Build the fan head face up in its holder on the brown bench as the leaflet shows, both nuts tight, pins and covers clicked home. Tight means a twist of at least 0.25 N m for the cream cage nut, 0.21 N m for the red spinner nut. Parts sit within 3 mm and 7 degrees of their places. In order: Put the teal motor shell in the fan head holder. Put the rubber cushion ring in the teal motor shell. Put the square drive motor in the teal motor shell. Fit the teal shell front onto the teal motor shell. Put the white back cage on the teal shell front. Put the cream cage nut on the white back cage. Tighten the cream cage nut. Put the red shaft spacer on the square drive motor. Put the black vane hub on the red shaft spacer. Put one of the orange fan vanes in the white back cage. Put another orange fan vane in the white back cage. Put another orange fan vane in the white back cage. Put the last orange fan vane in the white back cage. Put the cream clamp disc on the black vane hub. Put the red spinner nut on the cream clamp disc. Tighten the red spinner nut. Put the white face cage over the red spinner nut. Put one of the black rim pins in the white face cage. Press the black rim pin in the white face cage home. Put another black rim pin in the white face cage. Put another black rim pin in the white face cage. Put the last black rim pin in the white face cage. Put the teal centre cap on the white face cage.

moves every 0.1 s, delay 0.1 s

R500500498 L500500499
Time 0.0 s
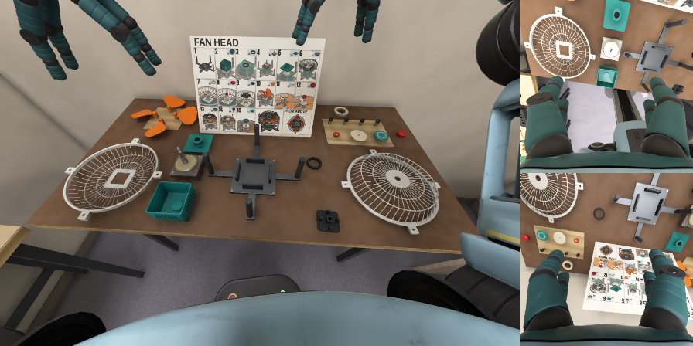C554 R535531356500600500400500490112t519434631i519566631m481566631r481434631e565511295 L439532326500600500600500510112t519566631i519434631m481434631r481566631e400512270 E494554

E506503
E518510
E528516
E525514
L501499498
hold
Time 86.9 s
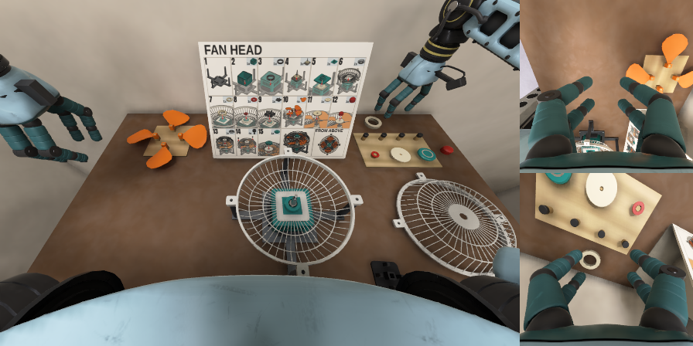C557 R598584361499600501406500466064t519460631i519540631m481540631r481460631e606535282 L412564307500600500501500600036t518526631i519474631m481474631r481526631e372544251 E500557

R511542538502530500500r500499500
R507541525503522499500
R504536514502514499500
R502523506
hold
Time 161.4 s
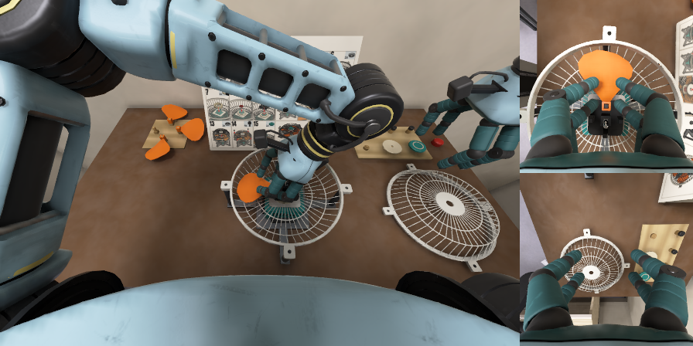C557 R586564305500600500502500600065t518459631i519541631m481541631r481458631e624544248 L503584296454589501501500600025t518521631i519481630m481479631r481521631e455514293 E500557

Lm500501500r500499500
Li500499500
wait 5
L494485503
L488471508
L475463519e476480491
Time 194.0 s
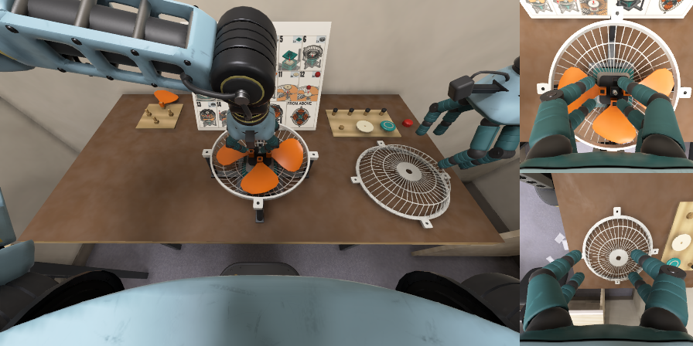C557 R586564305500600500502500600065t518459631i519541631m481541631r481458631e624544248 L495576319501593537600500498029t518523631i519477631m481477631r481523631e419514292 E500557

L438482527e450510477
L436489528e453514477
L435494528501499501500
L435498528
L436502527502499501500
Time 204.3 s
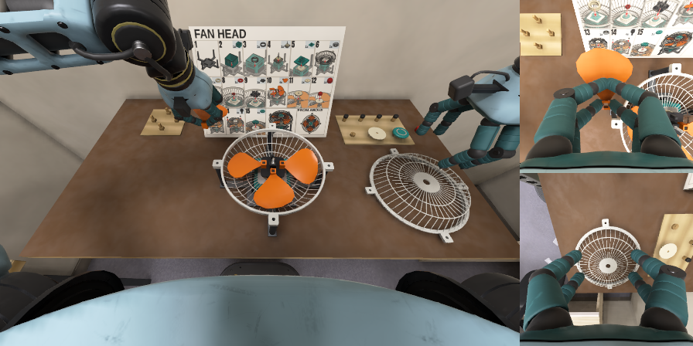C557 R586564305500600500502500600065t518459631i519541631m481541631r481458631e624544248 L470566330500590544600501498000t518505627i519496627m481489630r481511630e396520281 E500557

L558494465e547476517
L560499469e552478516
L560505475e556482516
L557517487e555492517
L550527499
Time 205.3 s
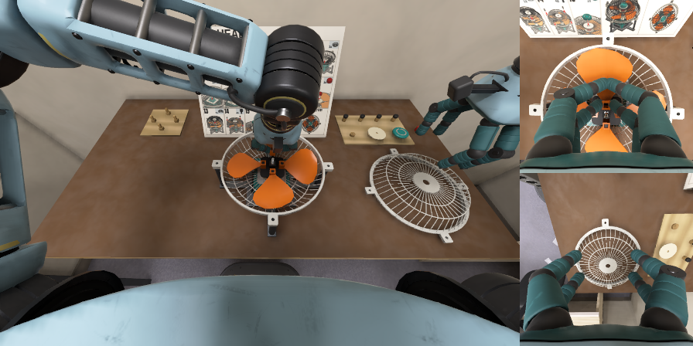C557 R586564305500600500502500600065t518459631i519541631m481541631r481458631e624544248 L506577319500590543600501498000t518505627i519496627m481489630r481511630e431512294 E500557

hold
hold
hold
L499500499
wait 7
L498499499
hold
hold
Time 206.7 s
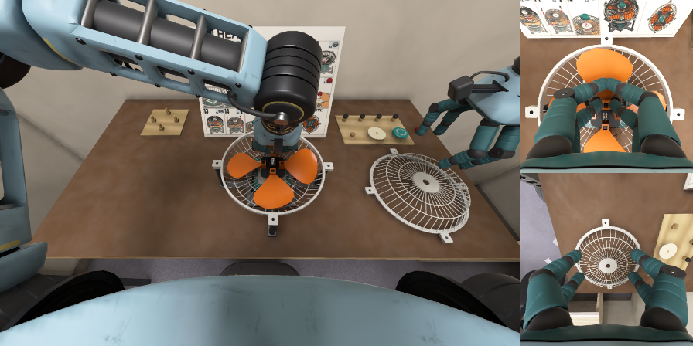C557 R586564305500600500502500600065t518459631i519541631m481541631r481458631e624544248 L507578320502590544600500497000t518505627i519496627m481489630r481511630e431513294 E500557

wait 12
L499500498
L499500498501500500500
L499501498
hold
L499502499
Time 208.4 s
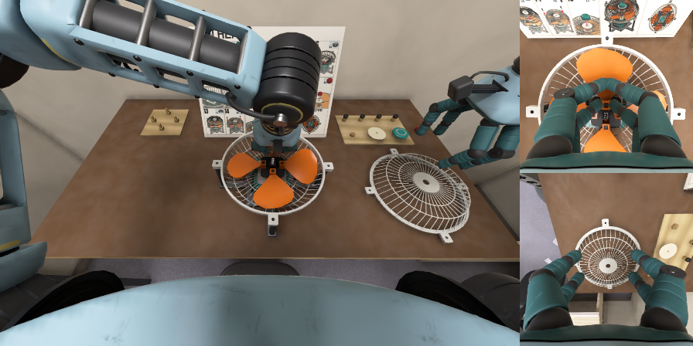C557 R586564305500600500502500600065t518459631i519541631m481541631r481458631e624544248 L507578320501590545600500497000t518505627i519496627m481489630r481511630e431513294 E500557

L499504499
L499508499
L499511499
L499512499
L499510499
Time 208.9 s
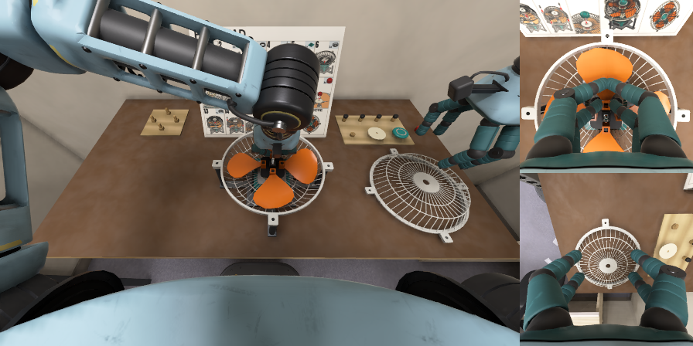C557 R586564305500600500502500600065t518459631i519541631m481541631r481458631e624544248 L507581320501589545600500497000t518505627i519496627m481489630r481511630e431513295 E500557

L499507499
hold
hold
hold
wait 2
L498500499500497500500
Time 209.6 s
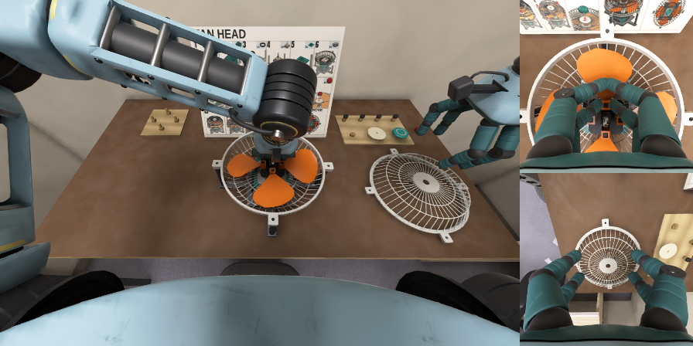C557 R586564305500600500502500600065t518459631i519541631m481541631r481458631e624544248 L507583320501589545600500497000t518505627i519496627m481489630r481511630e432514295 E500557

L497500499500493500500
L497500499500492500500
L497500499500493500500i500533471m500542465r500459466
L498500499t500486491i500524482m500533477r500468478
Lt500503500i500501498m500510494r500491495
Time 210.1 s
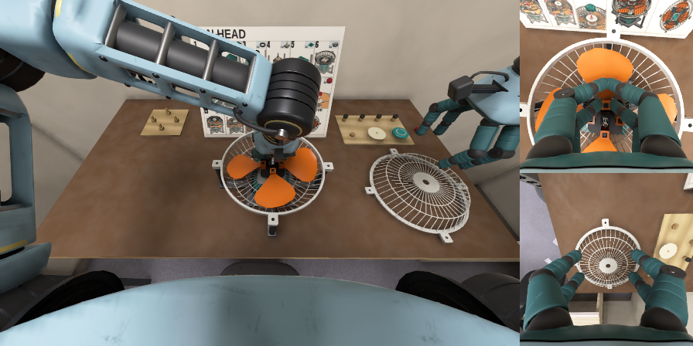C557 R586564305500600500502500600065t518459631i519541631m481541631r481458631e624544248 L506583320498590544600500504000t518505627i519496627m481489630r481511630e433514295 E500557

Lt500516504i500483504m500491501r500510501
Lt500516503i500481504m500488501r500513501
L499499499t500513503i500483504m500487501r500514502
Lm500490501r500509501
Lm500493501r500506501
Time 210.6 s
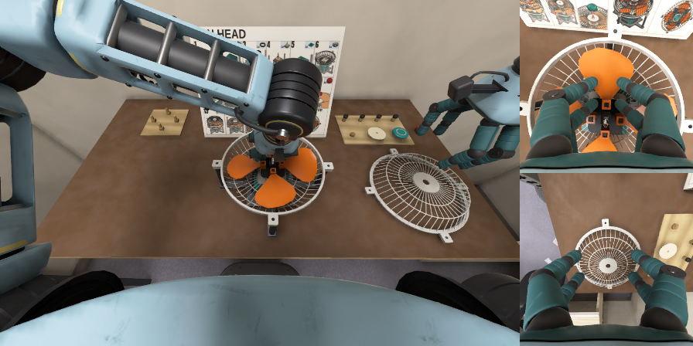C557 R586564305500600500502500600065t518459631i519541631m481541631r481458631e624544248 L506583320497590544600500506024t518521631i519481630m481480631r481521631e433514295 E500557

Lm500499500r500501500
Lm500502500r500499500
Lr500498500
Lr500498500
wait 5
L492486498500496498500
L482472496498492496500
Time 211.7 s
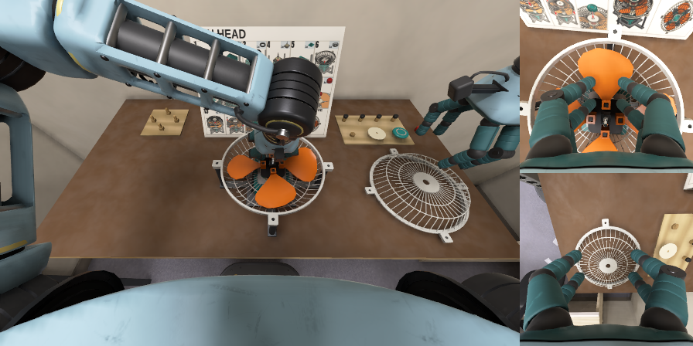C557 R586564305500600500502500600065t518459631i519541631m481541631r481458631e624544248 L506583320497590544600500506029t518523631i519478631m481477631r481523631e433514295 E500557

L465465494496486493500
L449467492494480491500e447494481
L437475491492475489500e438500476
L432480490491471488500
L430485490490468488500
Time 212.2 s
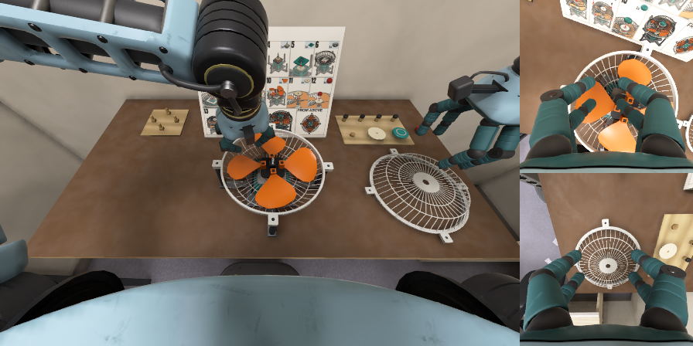C557 R586564305499600500502500600065t518459631i519541631m481541631r481458631e624544248 L488571317498593537595489531030t518523631i519477631m481477631r481523631e416512289 E500557

R500500501m500499500r500501500 L430488489490466489500
R503503513500502500500 L429490489489464490500
R506507527500505500500t500501500i500498500m500498500r500502500 L429492489489463491500e451523462
R510512543500509500500i500499500 L429494490488463492500e456525460
R512516554501512499500 L429495490488463493500
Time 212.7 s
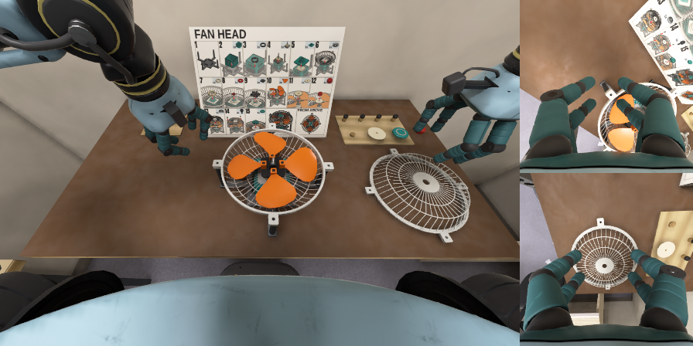C557 R588566310499600500505500600064t518460631i519540631m481540631r481459631e624543250 L459566313500597523565483574030t518523631i519477631m481477631r481523631e390520275 E500557

R514520559501514499500t500504500i500493500m500493500r500507500 L429495489488464495500
R515522560501516499500t500501500i500499500m500499500r500501500 L429495489489465496500
R515525559501517499500t500505500i500492500m500492500r500508500 L429496489490467498500
R514528557502517499500t501500500i500501500m500501500r500499500 L430497489491470499500
R513532555502517499500t500499500e480499536 L435498490492474500500
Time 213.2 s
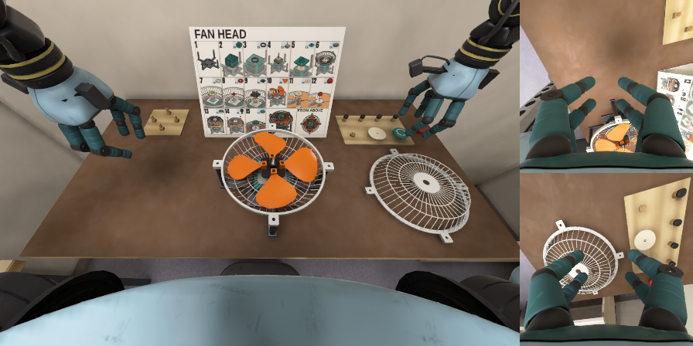C557 R594575335499600498527502596056t518463631i519535631m481535631r481464631e619540264 L429565309501600507519493598030t518523631i519477631m481477631r481523631e376533258 E500557

R513536553502516499500t500498500e478501535 L444499491493480500500
R512542547502515499500i500502500e478505533 L463499493495487501500
R511547540502514499500 L481500496
R508546527502510499500 L494500498499498501500
R505539515502507499500
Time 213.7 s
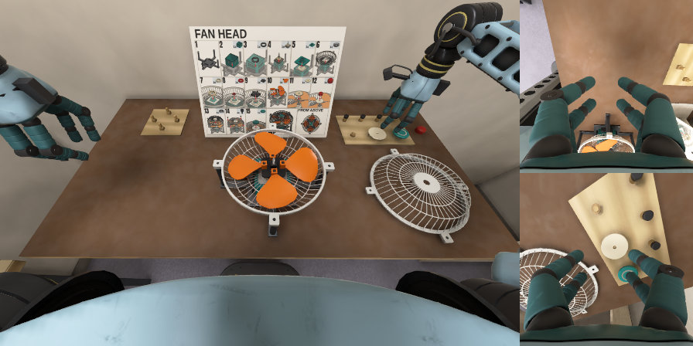C557 R599592355499600498548502588060t519462631i519538631m481537631r481462631e610541279 L412564307501600500497500600030t518523631i519477631m481477631r481523631e372542250 E500557

R502525505
L500499498
hold
hold
hold
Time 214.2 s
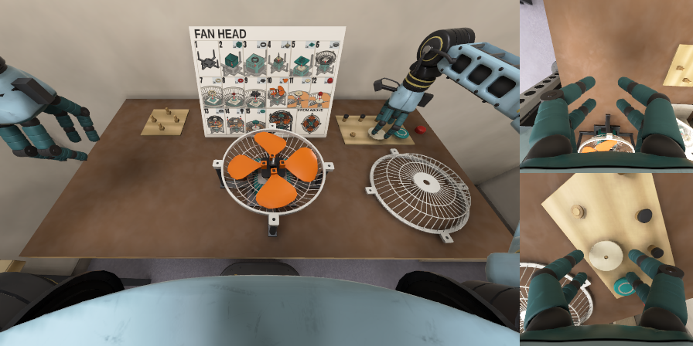C557 R600600358500600500551500586060t519462631i519538631m481537631r481462631e608545282 L411564306500600500497500600030t518523631i519477631m481477631r481523631e372542250 E500557

hold
hold
L501500499
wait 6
R499507499
R498515499
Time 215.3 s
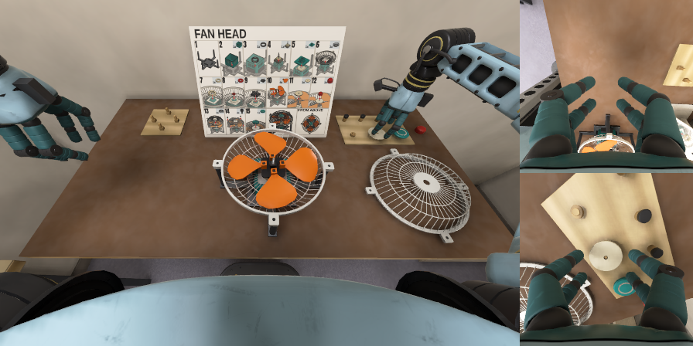C557 R600600358500600500551500586060t519462631i519538631m481537631r481462631e608545282 L412564306500600500497500600030t518523631i519477631m481477631r481523631e372542250 E500557

R498520499
R499520499501500500500t500506500i500494500m500494500r500506500
R500514498t500512500i500488500m500488500r500512500
Rt500512500i500488500m500488500r500512500
R500503498t500502500i500496500m500497500r500503500
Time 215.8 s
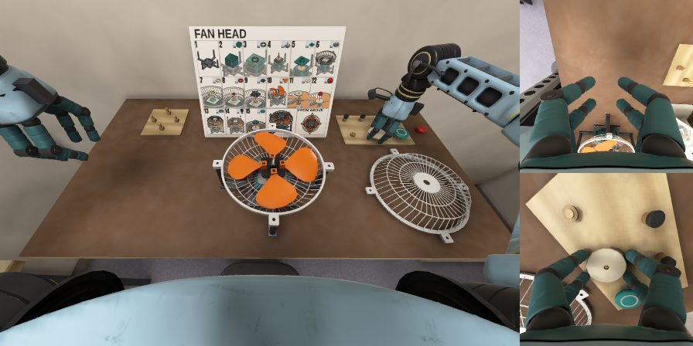C557 R600608358500600500551500586046t519469631i519531631m481531631r481469631e608547282 L412564306500600500497500600030t518523631i519477631m481477631r481523631e372542250 E500557

Rt500503499i500493499m500492499r500507499
Rt500508498i500486497m500485497r500513497
R500500500t500510497i500484496m500482496r500516496
R500499499
R500497499m500484496
R500491499
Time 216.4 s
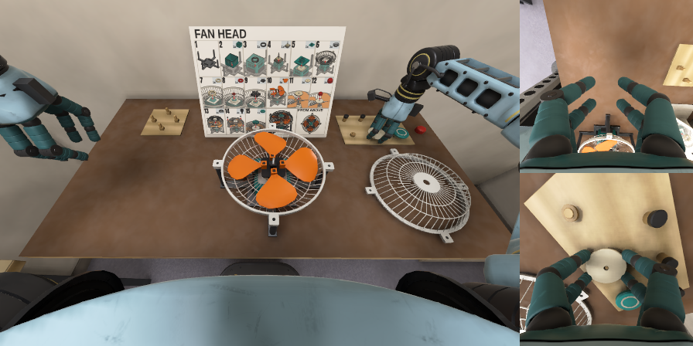C557 R600608358500600500551500586040t519472630i519528631m481529631r481471631e609547281 L412564307500600500497500600030t518523631i519477631m481477631r481523631e372542250 E500557

R500485499
R500479499
R500476499
R500481499
hold
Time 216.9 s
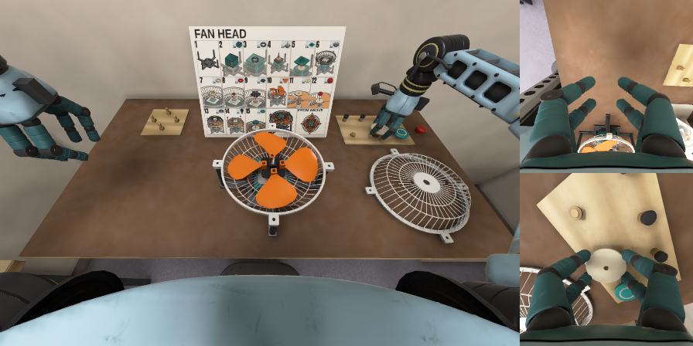C557 R600602358500600501551499586040t519472630i519528631m481529631r481471631e609546281 L412564306500600500497500600030t518523631i519477631m481477631r481523631e372542250 E500557

hold
hold
hold
R489489494500498499500
R477478487500496499500
R462470479500494500500
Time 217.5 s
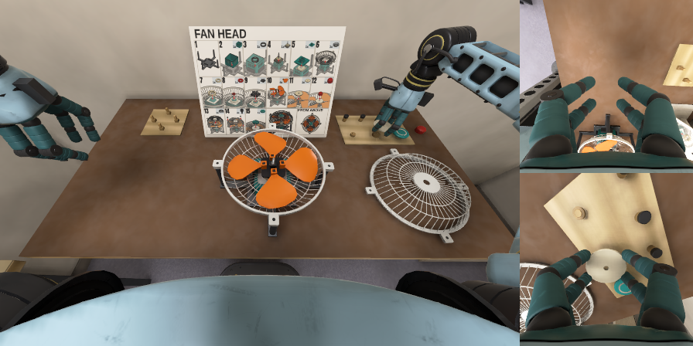C557 R599599357500600500551500586040t519472630i519528631m481529631r481471631e609545281 L412564306500600500497500600030t518523631i519477631m481477631r481523631e372542250 E500557

R452470473500493500500
R444473470499491500500e502487494
R441476468499490500500
R440479467499489500500
R439481467499488500500
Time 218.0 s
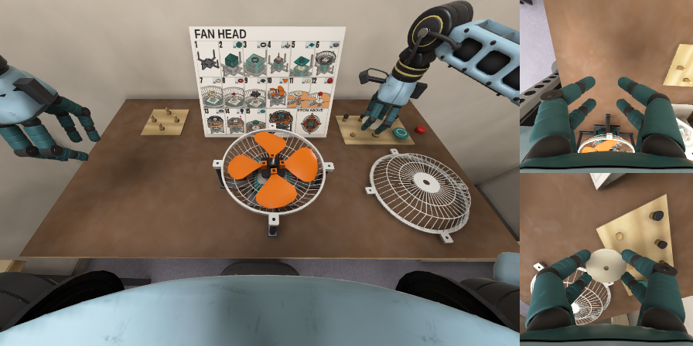C557 R582588349501600501542498591040t519472630i519528631m481529631r481471631e611540278 L412564307500600500497500600030t518523631i519477631m481477631r481523631e372542250 E500557

R439482466499488500500
R438483467499488501500
R439484466499488501500
R438485466499487501500e480486516
R438487466499488500500e475483518 L501499499
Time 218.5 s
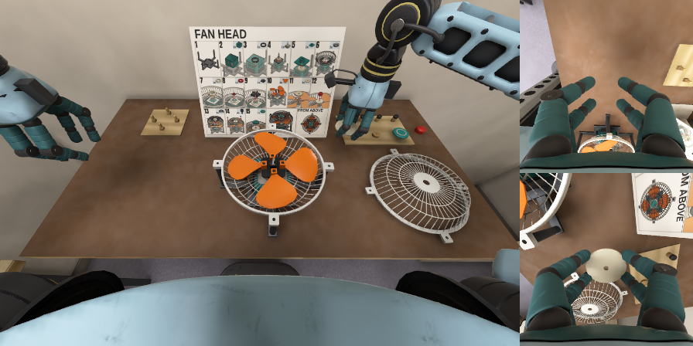C557 R553580334502600501525498597040t519472630i519528631m481529631r481471631e607536281 L412564307500600500497500600030t518523631i519477631m481477631r481523631e372542250 E500557

R438488466499488500500
R438489466499489500500
R437491466499489501500
R437494466499490501500
R440499466499491501500
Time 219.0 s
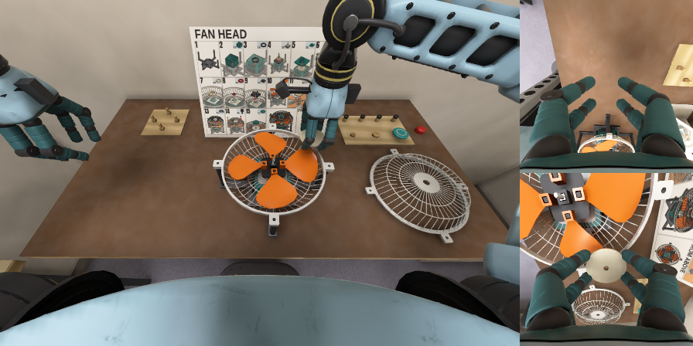C557 R527575321503600501508498600040t519472630i519528631m481529631r481471631e595529289 L412564307500600500497500600030t518523631i519477631m481477631r481523631e372542250 E500557

R451506472500493501500e463492515
R464513479500495501500
R480512488
Rt499507499i501486496m501484495r501515496
hold
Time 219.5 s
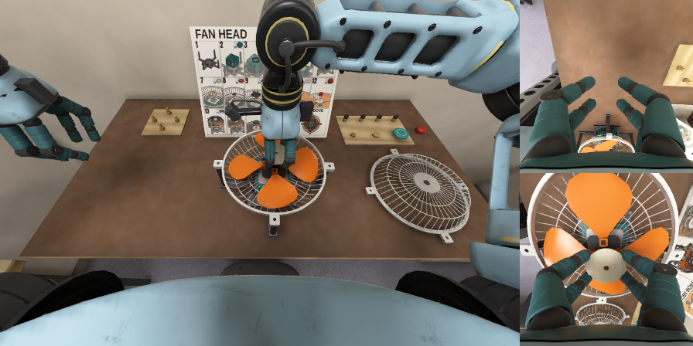C557 R508577311503600502498498600040t519472630i519528631m481529631r481471631e581526296 L412564307500600500497500600030t518523631i519477631m481477631r481523631e373542250 E500557

hold
Rt499508499i501487497m501485496r501515496
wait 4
Ri501488497m501485496r501516496
Ri501488497m501485496r501516496
R502500499i501488497m501485496r501516496
Ri501487497m501485496r501516496
Ri501487497m501485496r501516496
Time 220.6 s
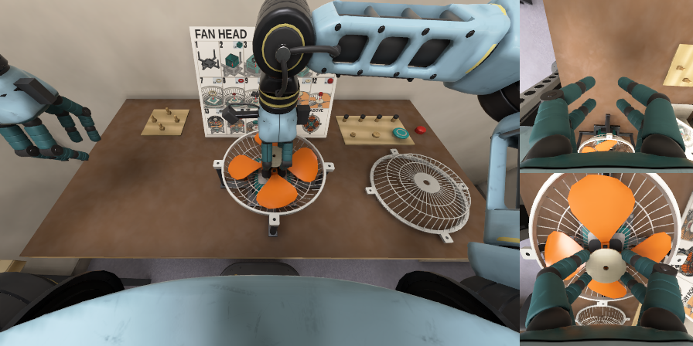C557 R507578311502600501498499600040t519471631i519527631m481528630r481471631e581527296 L412564307500600500497500600030t518523631i519477631m481477631r481523631e372542250 E500557

Ri501488497m501485496r501516496
Ri501488497m501485496r501516496
Ri501488497m501485496r501516496
Ri501487497m501485496r501516496
Ri501487497m501485496r501516496
Ri501488497m501485496r501516496
Ri501488497m501485496r501516496
Ri501488497m501485496r501516496
Ri501488497m501485496r501516496
Ri501488497m501485496r501516496
Ri502488497m502485496r502516496
Ri502488497m502485496r502516496
R501500499500499501500i502488497m502485496r502516496
R502501499500499502500i502488497m502485496r502516496
R502502499i502488497m502485496r502516496
R502503499i502488497m502485496r502516496
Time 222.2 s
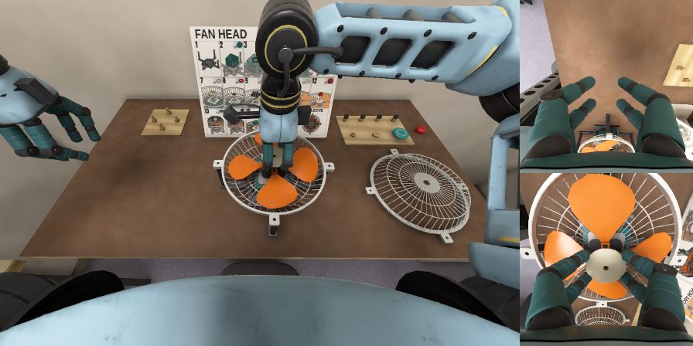C557 R507578311501600501497499600040t519471631i519527631m481528630r481471631e581527296 L412564307500600500497500600030t518523631i519477631m481477631r481523631e372542250 E500557

R501505499i502488497m502485496r502516496
R501507499i502488497m502485496r502516496
R501509499i502488497m502485496r502516496
R501509499i502488497m502485496r502516496
R501509499i502488497m502485496r502516496
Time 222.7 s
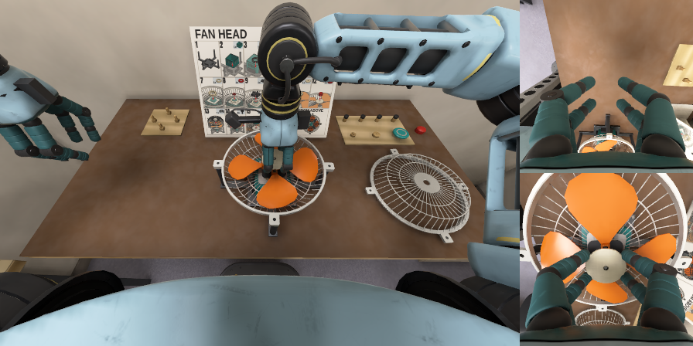C557 R507581311501600501497499600040t519471631i519527631m481528630r481471631e582528296 L412564307500600500497500600030t518523631i519477631m481477631r481523631e372542250 E500557

R501508499i502488497m502485496r502516496
Ri502488497m502485496r502516496
Ri502488497m502485496r502516496
Ri502488497m502485496r502516496
Ri502488497m502485496r502516496
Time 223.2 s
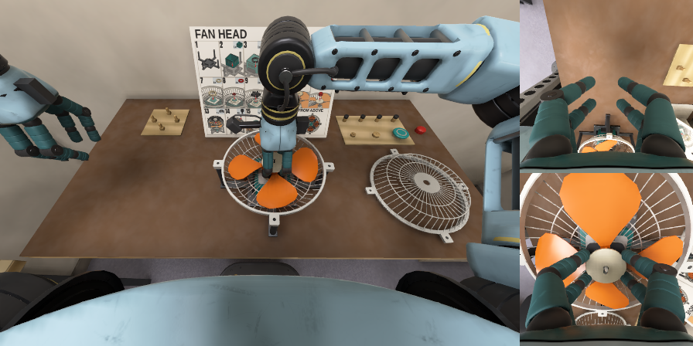C557 R507584311501600501497499600040t519471631i519527631m481528630r481471631e582530297 L412564307500600500497500600030t518523631i519477631m481477631r481523631e372542250 E500557

Ri502488497m502485496r502516496
Rt499506499i501491498m501489498r501512498
R501499499t500502499i500497499m500496499r500504499
R501498499t500499500i500501500m500501500r500499500
Rt500497500i500503500m500503500r500497500
R501498499i500502500m500502500
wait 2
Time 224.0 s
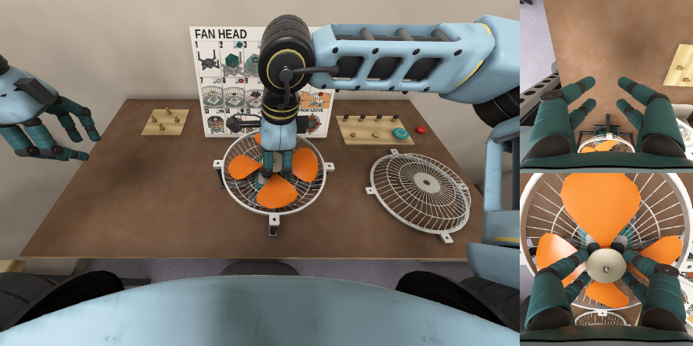C557 R507583311501600501497499600046t519468631i519530631m481531631r481468631e582529296 L412564307500600500497500600030t518523631i519477631m481477631r481523631e372542250 E500557

Ri500501500
Ri500502500m500501500
hold
hold
hold
hold
